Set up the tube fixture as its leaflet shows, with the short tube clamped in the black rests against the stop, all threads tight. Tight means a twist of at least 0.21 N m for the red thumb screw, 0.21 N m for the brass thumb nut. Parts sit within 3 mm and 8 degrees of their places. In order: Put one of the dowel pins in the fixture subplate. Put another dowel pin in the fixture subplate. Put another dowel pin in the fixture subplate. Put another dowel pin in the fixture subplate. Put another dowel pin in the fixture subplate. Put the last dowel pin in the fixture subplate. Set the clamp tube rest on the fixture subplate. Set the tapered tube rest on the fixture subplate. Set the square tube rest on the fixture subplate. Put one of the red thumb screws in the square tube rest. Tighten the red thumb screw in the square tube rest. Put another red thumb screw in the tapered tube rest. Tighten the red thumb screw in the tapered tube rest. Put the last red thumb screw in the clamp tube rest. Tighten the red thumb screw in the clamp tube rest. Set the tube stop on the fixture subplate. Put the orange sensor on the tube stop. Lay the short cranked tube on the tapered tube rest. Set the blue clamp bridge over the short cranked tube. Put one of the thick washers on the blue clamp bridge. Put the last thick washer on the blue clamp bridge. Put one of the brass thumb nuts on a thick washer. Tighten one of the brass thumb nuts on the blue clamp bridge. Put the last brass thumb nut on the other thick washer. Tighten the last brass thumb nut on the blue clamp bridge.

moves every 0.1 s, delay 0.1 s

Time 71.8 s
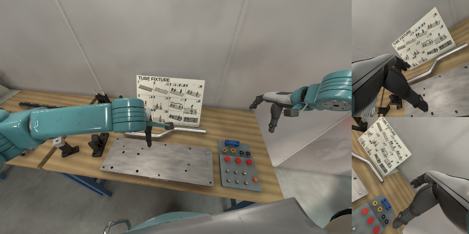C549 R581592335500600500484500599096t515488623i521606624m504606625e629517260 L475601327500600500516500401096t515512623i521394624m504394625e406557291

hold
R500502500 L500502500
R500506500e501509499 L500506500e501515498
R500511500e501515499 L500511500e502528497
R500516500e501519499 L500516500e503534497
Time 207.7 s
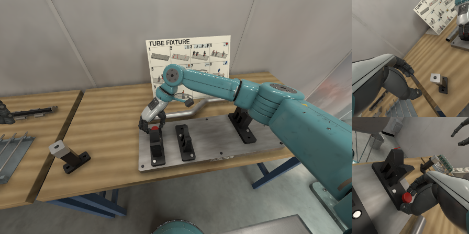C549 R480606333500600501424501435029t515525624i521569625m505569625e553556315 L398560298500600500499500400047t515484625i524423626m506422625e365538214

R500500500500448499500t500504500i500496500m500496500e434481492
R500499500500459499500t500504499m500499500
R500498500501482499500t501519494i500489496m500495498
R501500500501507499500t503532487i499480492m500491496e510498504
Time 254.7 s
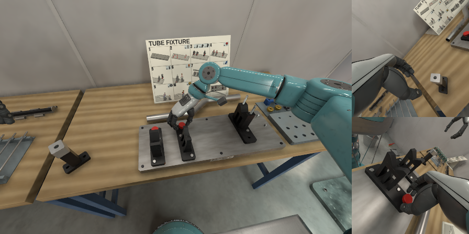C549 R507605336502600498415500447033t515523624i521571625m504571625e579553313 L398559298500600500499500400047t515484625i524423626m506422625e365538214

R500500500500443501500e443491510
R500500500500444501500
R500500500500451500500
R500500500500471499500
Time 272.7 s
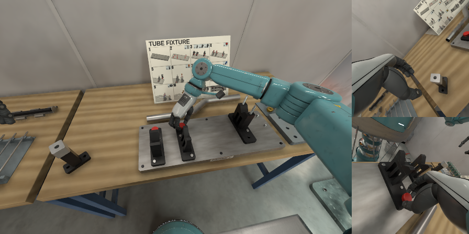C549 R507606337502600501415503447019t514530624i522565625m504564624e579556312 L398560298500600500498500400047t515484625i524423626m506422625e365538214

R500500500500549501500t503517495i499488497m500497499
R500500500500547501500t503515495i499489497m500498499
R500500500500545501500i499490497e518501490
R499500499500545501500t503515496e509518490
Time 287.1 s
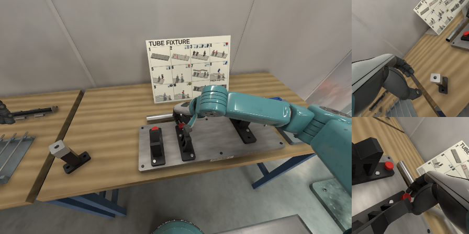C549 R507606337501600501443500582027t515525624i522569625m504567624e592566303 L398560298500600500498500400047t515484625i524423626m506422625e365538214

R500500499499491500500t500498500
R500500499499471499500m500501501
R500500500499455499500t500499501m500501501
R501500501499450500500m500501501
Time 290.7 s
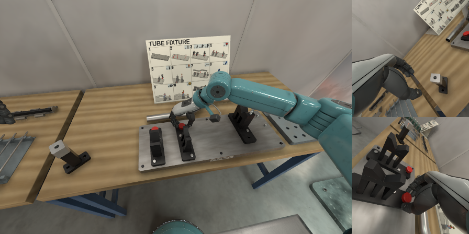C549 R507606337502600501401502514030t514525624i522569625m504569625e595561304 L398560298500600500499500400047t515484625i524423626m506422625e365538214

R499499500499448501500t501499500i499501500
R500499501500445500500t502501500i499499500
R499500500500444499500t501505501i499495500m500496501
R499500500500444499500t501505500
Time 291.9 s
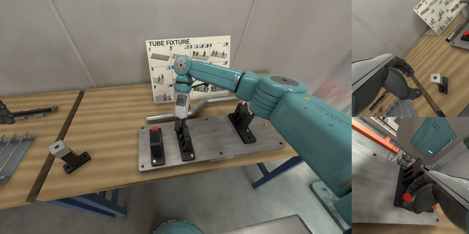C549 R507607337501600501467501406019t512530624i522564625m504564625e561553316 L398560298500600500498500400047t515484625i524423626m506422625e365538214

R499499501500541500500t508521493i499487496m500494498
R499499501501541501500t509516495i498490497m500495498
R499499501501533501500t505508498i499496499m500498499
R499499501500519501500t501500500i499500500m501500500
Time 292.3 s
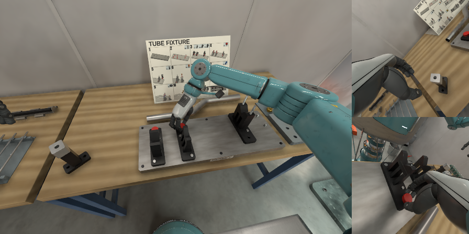C549 R507606337501600501420502440019t509530623i523564625m504564624e578556313 L398560298500600500498500400047t515484625i524423626m506422625e365538214

R500500500500497500500t501499500i500501500m500502500
R501500500500473500500t502499500m500503500
R500500500500459500500t502498500i500501499m500503500e461493511
R499500501500455500500t501497500i500502499m500503500
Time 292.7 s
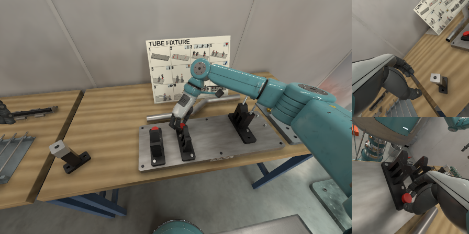C549 R507606337501600500431501427023t509528624i523566626m504566624e577556313 L398560298500600500499500400047t515484625i524423626m506422625e365538214

R500500500500454499500t503494501i499505500m500504501
R500500500500454499500t504496501i499505501
R500500500500466499500i499503500
R500500500500484499500t503500500i499500500
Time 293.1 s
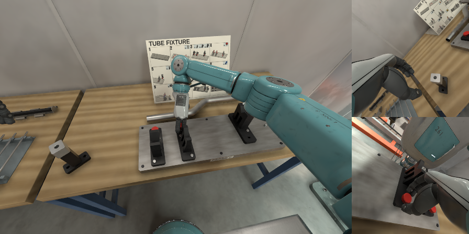C549 R507606337500600500490500401033t513523624i522571626m504570625e558553316 L398559298500600500499500400047t515484625i524423626m506422625e365538214

hold
hold
Rt501501500m500499500
R500500502500501500500t500505500i500495500m500495500
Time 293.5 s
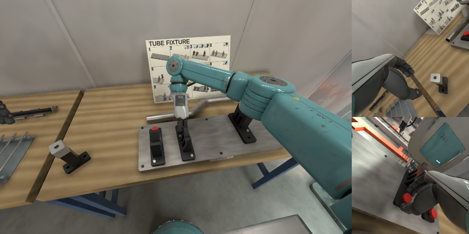C549 R507606337501600500498500400032t515523624i521571625m504570625e554553315 L398559298500600500498500400047t515484625i524423626m506422625e365538214

R501500503500503500500
R501500503500503500500t500505500i500495500m500495500
R501500502500504500500t500505500i500500499m500499500
R500500501500507500500t500504500i500500499
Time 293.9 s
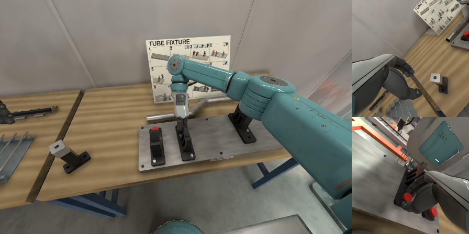C549 R507606338501600500494500400024t515528624i521568626m504567626e554553316 L398559298500600500499500400047t515484625i524423626m506422625e365538214

R501500501500509500500t500504500m500500499
R501500501500510500500t500504499i500496500m500496499e510499501
R500500500500511500500t502515495i499488497m500491497
R500500500500511500500t503525489i499481494m500487495
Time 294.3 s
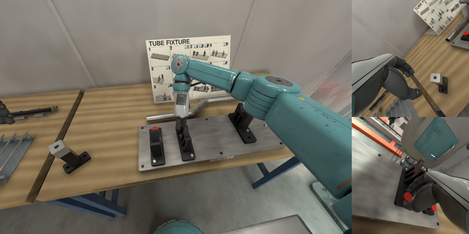C549 R507606338501600500479500402021t514532624i521568625m504567626e559553316 L398559298500600500499500400047t515484625i524423626m506422625e365538214

R500500501500511500500t504528488i499480493m500487495
R500500501500511500500t505528488
R500499501500511500500i498480494
R500499501501511501500t507527489
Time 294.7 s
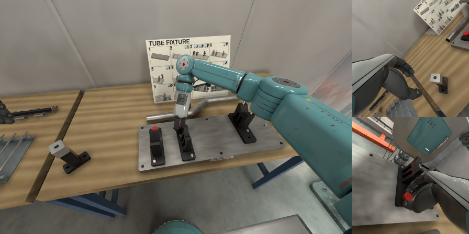C549 R507606338502600500465500406019t512533623i522567625m503567625e562553315 L398559298500600500499500400047t515484625i524423626m506422625e365538214

R499500501501512501500t508527489
R499500501500512500500
R499500501500511500500t510528488
R499500502501511500500
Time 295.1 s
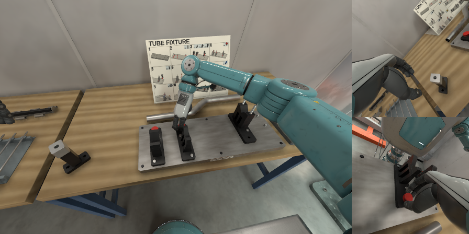C549 R508606338502600499451500413019t510533624i522566625m503567625e567555315 L398559298500600500498500400047t515484625i524423626m506422625e365538214

R499500502501512500500
R499500502501512501500e513498498
R499500502500512501500t513528488i498481493
R499499502500512500500
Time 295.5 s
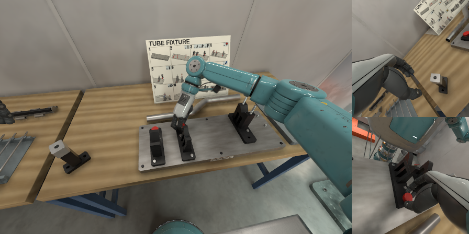C549 R508606338501600500438501422018t509533623i523566625m503566625e572555314 L398559298500600500498500400047t515484625i524423626m506422625e365538214

R499499501501511500500
R499499501501507500500
Rt515528488
hold
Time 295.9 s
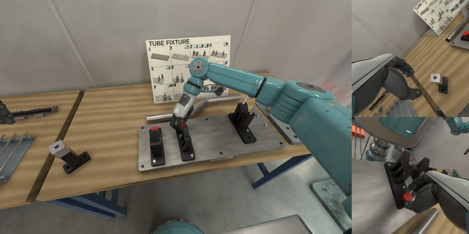C549 R507606337502600500430501429017t509533623i523566625m503566625e575555313 L398559298500600500498500400047t515484625i524423626m506422625e365538214

hold
R499500500501503501500t509515496i498490497m501494498
R498500499t499500500i500499500m500499500
R499500499500503500500t500499500i500501500m500501500
R499500500500500500500t501499500i500502500m500502500
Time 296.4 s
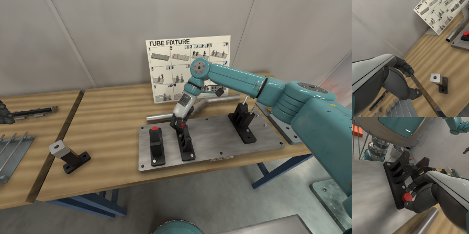C549 R507606337501600500428501430019t508532624i524566625m503566625e576555313 L398559298500600500499500400047t515484625i524423626m506422625e365538214

R500501500500480500500t502499500i500503500m500503500
R500501500500458500500t501499500i500503500m500503500
R499500500500448499500t503491500i499507500m500506500
R499499500499449499500t506499501i497498500m501496500e449488504
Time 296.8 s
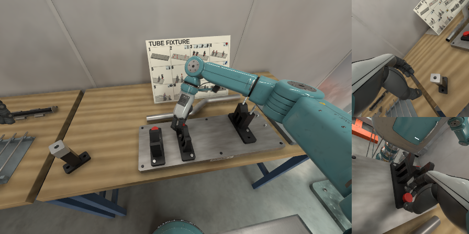C549 R507607337500600501460501408026t509529624i524570625m503570626e562554315 L398559298500600500499500400047t515484625i524423626m506422625e365538214

R499499501499469499500t506500501
R500499503t503501500
R501499503501501500500t501499500i500495500m500494500
R500499502501504500500t501505499i500498499m500498499
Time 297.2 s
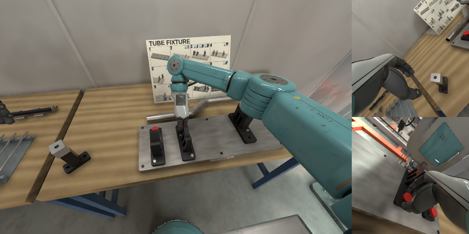C549 R507606338501600500496500400026t515527625i521569625m504567626e554552316 L398559298500600500499500400047t515484625i524423626m506422625e365538214

R500500501500507500500t501515497i500491498m500494498
R501500501500510500500t502525492i499485495m500491496
R501500501500511500500t503528489i499480494m501488495
R500500501500511500500i499480493
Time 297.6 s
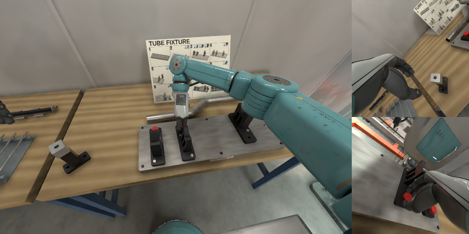C549 R507606338501600500486500401020t515532624i522567625m504567626e557552316 L398559298500600500499500400047t515484625i524423626m506422625e365538214

R500500501500511500500t505527489m501487495
R500500501500511500500
R500499501501511500500
R500499501501512500500t507527489
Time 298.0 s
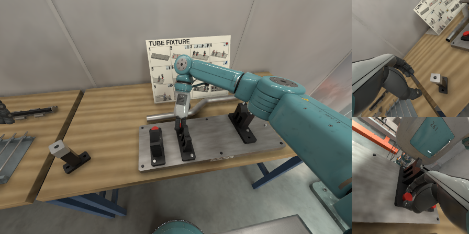C549 R507606338501600500470500405019t512533623i523566625m504567626e562554315 L398559298500600500498500400047t515484625i524423626m506422625e365538214

R500500501500512500500
R500500501500512501500t510527489
R499499502500512501500
R499499502500512500500
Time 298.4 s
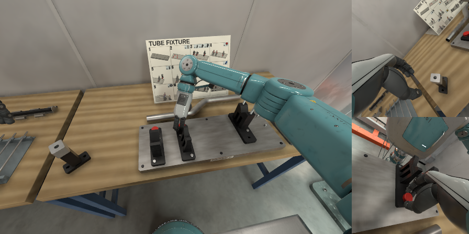C549 R508606338501600500457501410018t510533623i523565625m504567626e566554315 L398559298500600500499500400047t515484625i524423626m506422625e365538214

R499499502501512500500t513527488m500486494e512498499
R499499502501512500500
R499499502500512501500t515527488
R499499502500513501500
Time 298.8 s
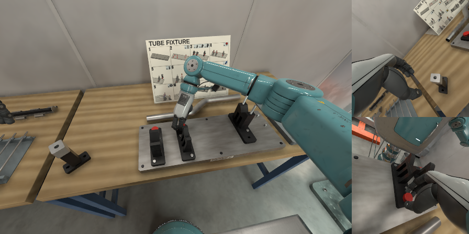C549 R508606338502600500443501418018t509533623i524565625m504567626e570555314 L398559298500600500499500400047t515484625i524423626m506422625e365538214

R498499502501513501500
R498499502501512500500
R498499503500508500500
Rt514527489m501484494
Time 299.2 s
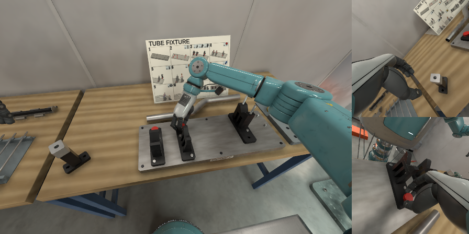C549 R508606337502600500431501427018t512533623i524564625m504568626e575555313 L398559298500600500498500400047t515484625i524423626m506422625e365538214

R498499503501503501500
hold
hold
R497500502t504519493i497487496m500487496
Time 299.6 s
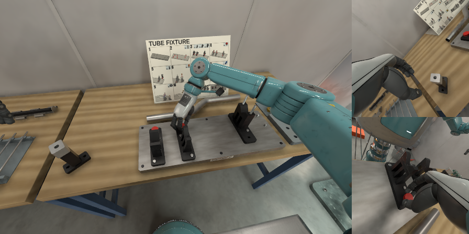C549 R508606337501600500430501429016t520534623i524564624m504568626e576556313 L398559298500600500499500400047t515484625i524423626m506422625e365538214

R497499503501504500500t493499500i499497499m500497499
R498499505501505500500t492483506i501504501m500504501
R499499505501500500500t491481507i502506501m501506501
R499500506500480500500t491481506m500505501
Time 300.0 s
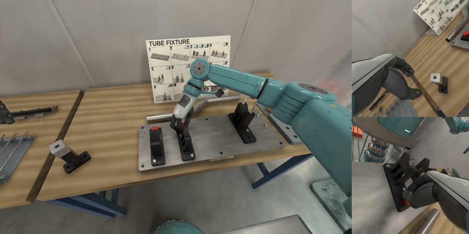C549 R507606336502600500427501431000t529549617i522561624m504565626e577556313 L398559298500600500498500400047t515484625i524423626m506422625e365538214

R499503505500459500500t491482505i501504500m500504500e456493508
R498504504500448501500t490478504i500506500m500506499e447490507
R498503502500449500500t487491504i497499501m500494499
R498500501500469499500t492496502m500494500
